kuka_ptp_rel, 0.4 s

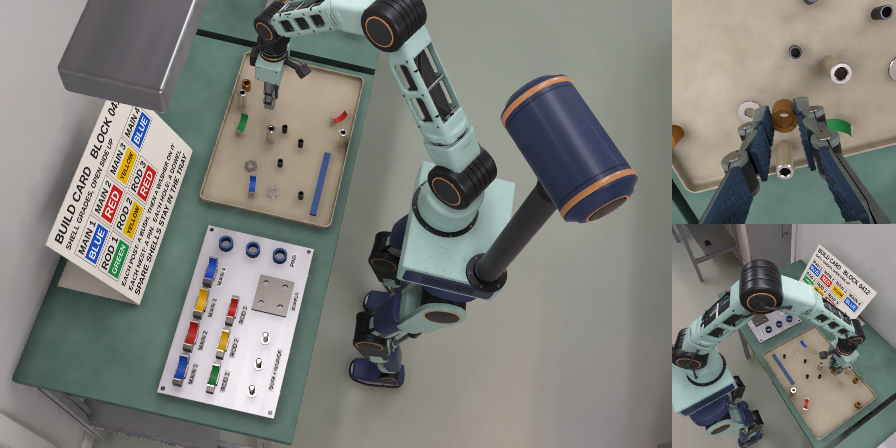R joints 31 37 4 98 -4 45 -24, 488 -237 104, 0 0 -100, 1 100 0, 23. Torso joints 430. Base. Camera 256 789 1641, 0 -43 -90, -97 -21 10

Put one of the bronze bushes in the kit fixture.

PTP_REL {A1 -5.63, A2 -5.86, A3 0.61, A4 8.32, A5 0.00, A6 -2.46, A7 5.61}
GRIP(0.5)
